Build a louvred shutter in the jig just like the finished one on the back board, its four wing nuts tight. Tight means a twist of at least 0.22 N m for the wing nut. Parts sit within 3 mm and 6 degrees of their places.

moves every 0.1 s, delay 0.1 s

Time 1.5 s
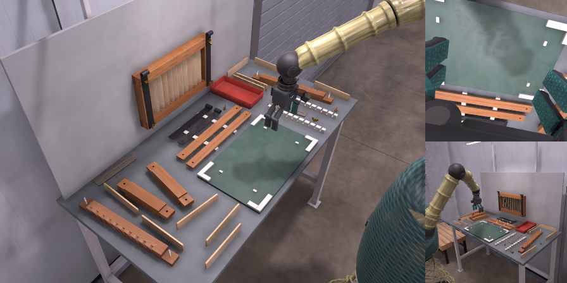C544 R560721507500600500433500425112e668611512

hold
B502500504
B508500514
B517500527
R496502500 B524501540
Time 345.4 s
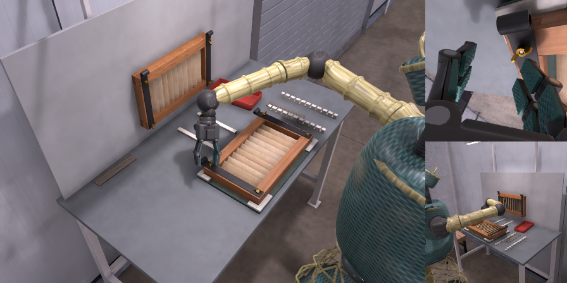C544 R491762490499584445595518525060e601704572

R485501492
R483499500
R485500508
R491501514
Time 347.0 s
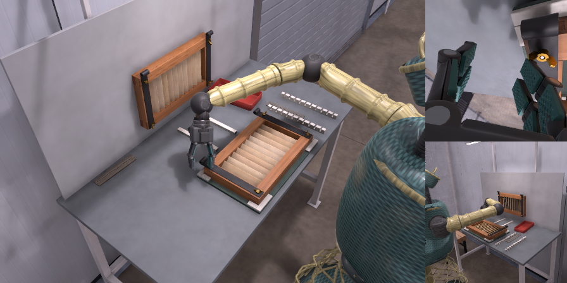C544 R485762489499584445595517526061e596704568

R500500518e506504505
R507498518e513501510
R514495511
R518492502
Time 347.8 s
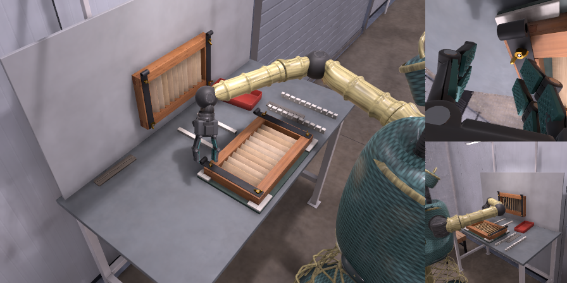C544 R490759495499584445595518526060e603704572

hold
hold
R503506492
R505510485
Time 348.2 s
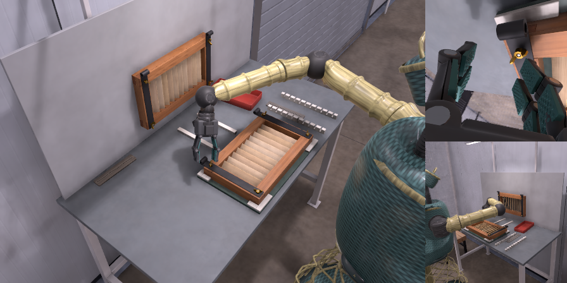C544 R491760494499584445595518526060e603704572

R499507483
R491502485e489504492
R485501491
R483500500
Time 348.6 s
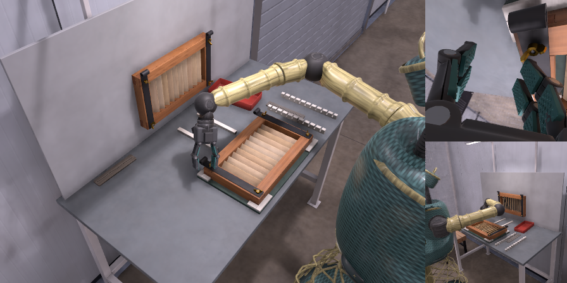C544 R488762488499584446595517526062e598705569

R484500508
R490501515
R500499519
R508498518
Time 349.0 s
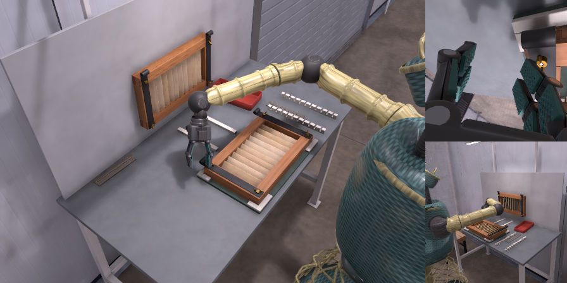C544 R484762493499584445595517525060e597705568

R515495510e514500511
R518493500
R515499491
R508507484
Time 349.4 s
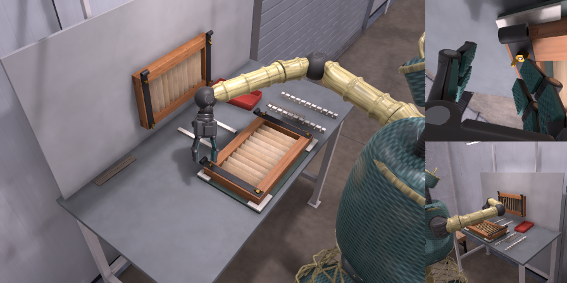C544 R491760493498584445595518525060e603704572

R499507483
R491503486
R486500492
R483500500
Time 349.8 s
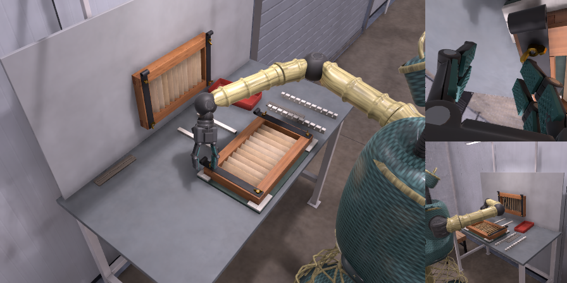C544 R488762488499584445595518526061e598704569

R484500509e492504494
R490500515e498506499
R500499518
R508498518
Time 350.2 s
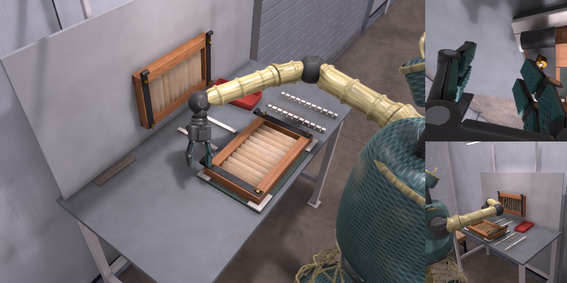C544 R484762493499584445595518525060e597706568

R515495509
R518492501
R512494499
hold
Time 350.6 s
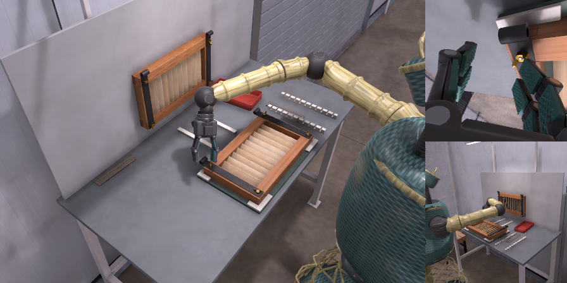C544 R490759495498584445595518525060e603703572

hold
hold
hold
R501499500
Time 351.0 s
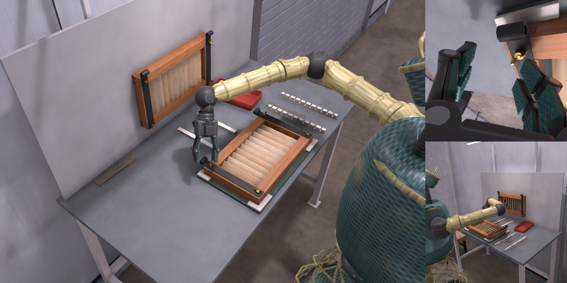C544 R490759495499584445595518526060e602703572

hold
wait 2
R500491499501500500470
R501484500503501500500e500489499
R503488500510502499500
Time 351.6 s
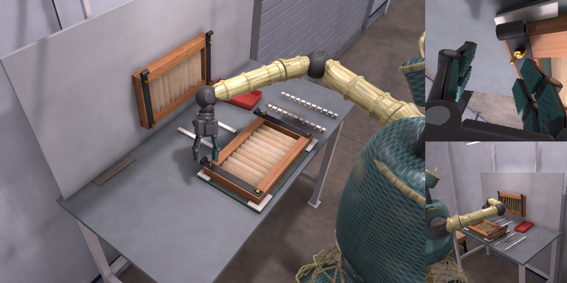C544 R490757495499584446595518526054e603701572

R505497500517504497500
R506501500523506496500
R508504500525506497500
R507504501523505498500e489458477
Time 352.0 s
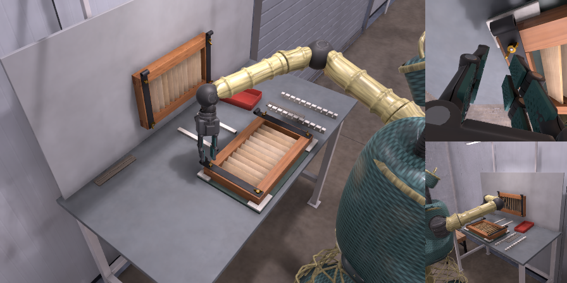C544 R493756495499596472597507522030e599681565

R506505502520505499500e488468478
R504505501515504499500
R502503500509502499500
R501502500
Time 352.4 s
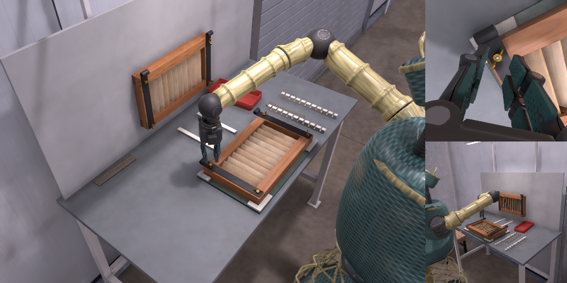C544 R495758496500600497599501517030e595671558

R501501501501500500500
hold
hold
hold
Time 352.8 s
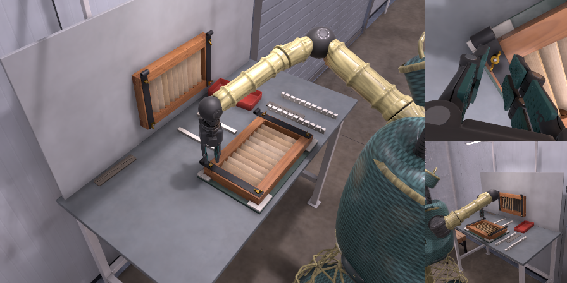C544 R496759496500600500599500517030e595671557

hold
R499500499
R499501499
hold
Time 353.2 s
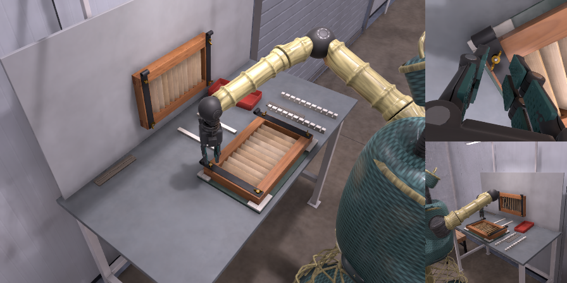C544 R495759496500600499599500517030e595671557

hold
hold
R500502499501504500485
R500505499501507500500
R500508499500509500500
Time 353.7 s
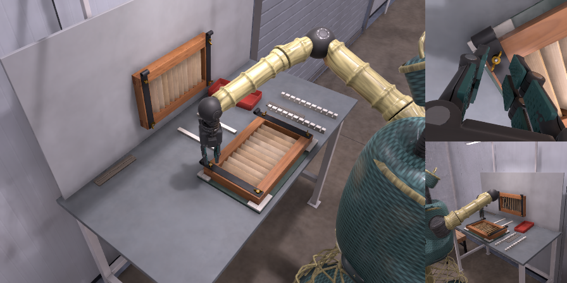C544 R495760496500600500599500513025e595670556

R500509500500510500500
R500511500500508500500e498505500
R500512499500504500495e498509502
R500509500500502500500e498506501
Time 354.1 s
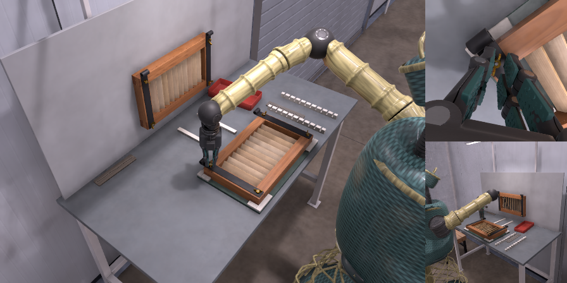C544 R495764496500600500600500500012e594672556

R500504500500504500500
R501501499500519500500
R501500499500536500500e500488494
R500499500500543500500
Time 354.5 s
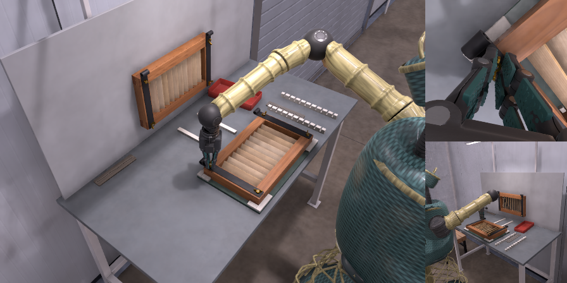C544 R495766496500600500598500479011e593670555

R500499500500545500500e499485491
R500499500500545500497
R500499500500545500507
R500500499500545500490e499483488
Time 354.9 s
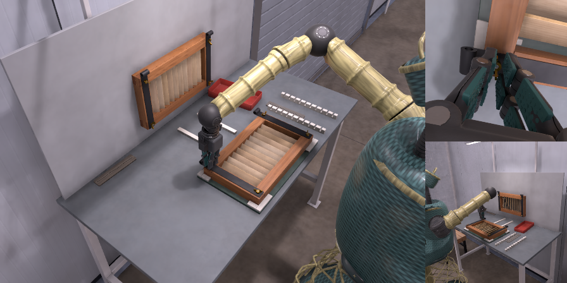C544 R495766496500600500562500422010e593662550

R501500499500542500497
R501500499500526500500
hold
R500499499500502500500
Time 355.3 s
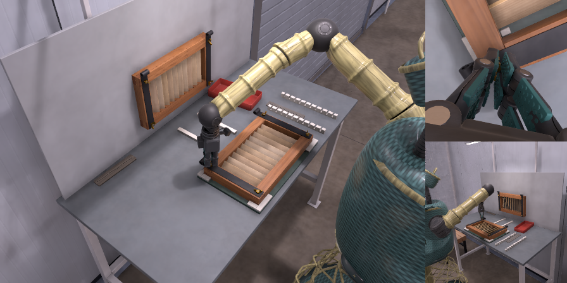C544 R495766496500600500519500402009e592657547

hold
hold
hold
R500499499500493500500
R500499499500487500500e500508506
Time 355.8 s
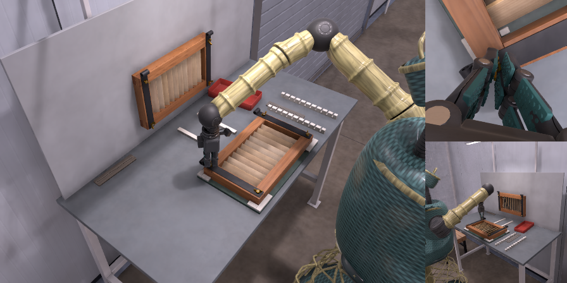C544 R495766496500600500519500402008e592658547

R500499499500485500500
R500500500500486500505
R500500501500491500503
hold
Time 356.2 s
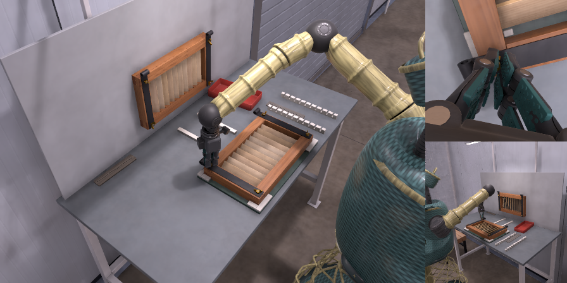C544 R495766496500600500540500408011e593660549

hold
hold
hold
hold
R501495499
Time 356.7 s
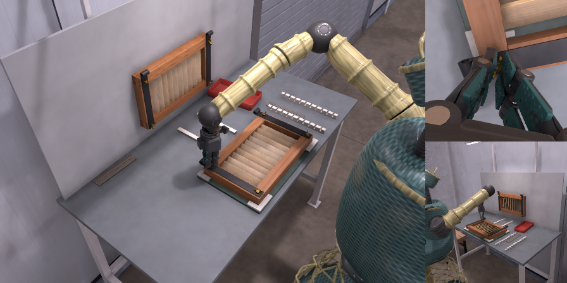C544 R495766496500600500540500409010e593660549

R501491499500497500500
R500493500500479500500e502508507
R500498500500459500500e501519513
R500501501500450499500
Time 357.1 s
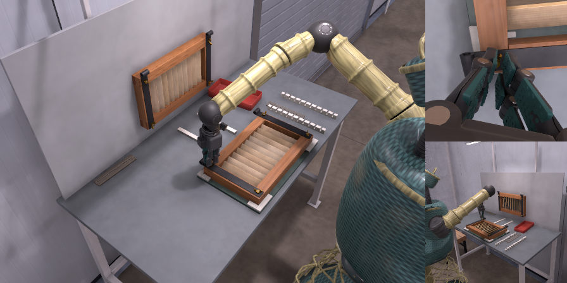C544 R495763496500600500568500426010e594663552

R500500500500449500500e500519511
R500499499500450500500
R501500500500449500500e501518510
R500501500500449500500e500520510
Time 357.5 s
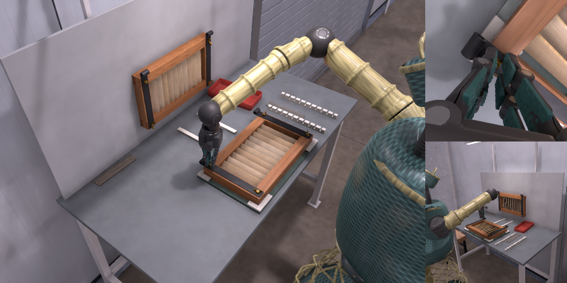C544 R495763496500600500600500496010e594671556

R500501500500449500500
R500500500500449500500e500516507
R500499499500449500500
R500500500500450500500e500514505
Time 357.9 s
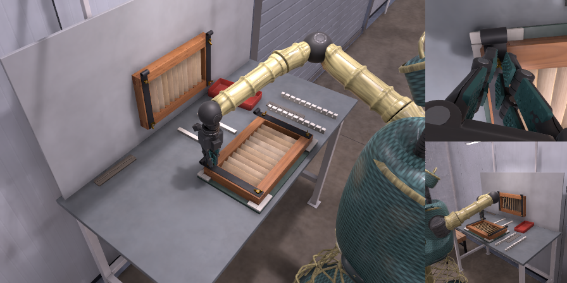C544 R495763496500600500574500568010e594678559

R500499500500449500500e500517506
R500500500500449500500
R500500500500449500500e500512504
R500500499500449500500
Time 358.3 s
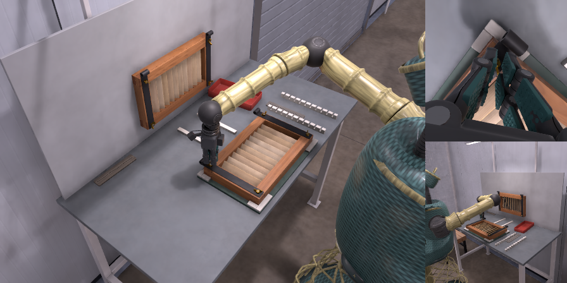C544 R495763496500600500504500600010e594684562

R500501499500453500500e499513503
R500503500500471500500
R500506500
R500507500
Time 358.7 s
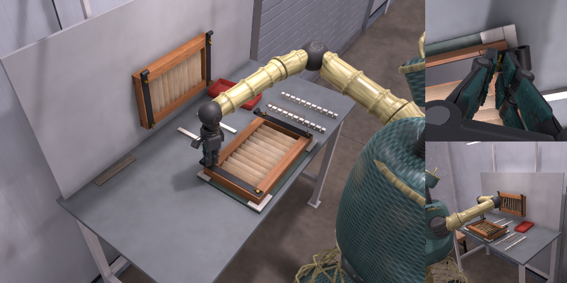C544 R495764496500600500460500591010e594688563

R500507500500504500500
R500504500500521500500e499499499
R500501500500539500500e500493498
R500499499500547500500e500489497
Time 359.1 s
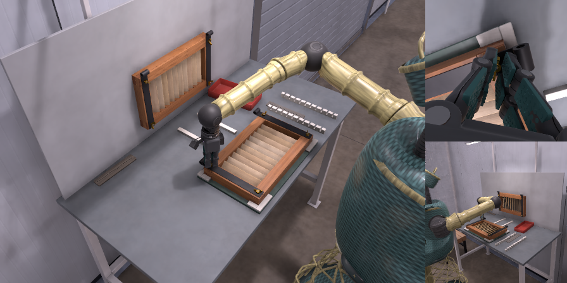C544 R495766496500600500490500599011e594687562

R500499500500549500500e499489496
R500499500500549500500
R500499500501550500500e500488496
R500499500501550500500
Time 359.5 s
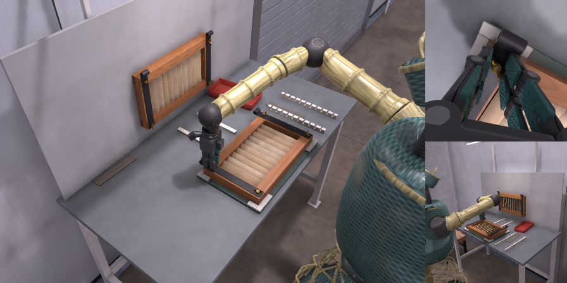C544 R495766496500600500559500581025e594682561

R500499500500550500500e500484494
R500498500500550500500e500487495
R499498501500551500500
R501499506501552499500e500483493
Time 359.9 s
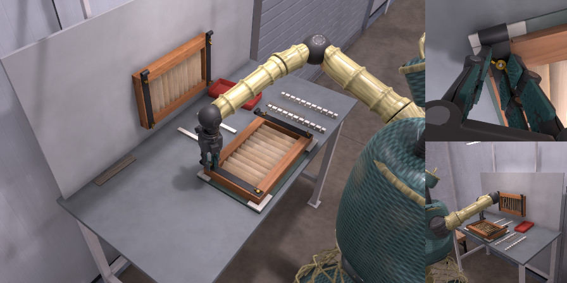C544 R495766495500600499598501521023e593676558

R503499505500554499500e500484493
R506503503500553497500e499485492
R502503499500549498500e497485490
R499501500500487500500e500504502
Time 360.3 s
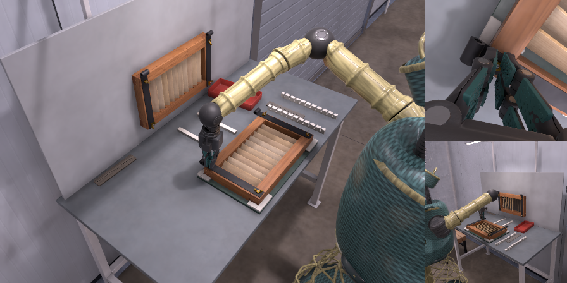C544 R495765496500600500585500448009e594669555

hold
hold
hold
R500504501
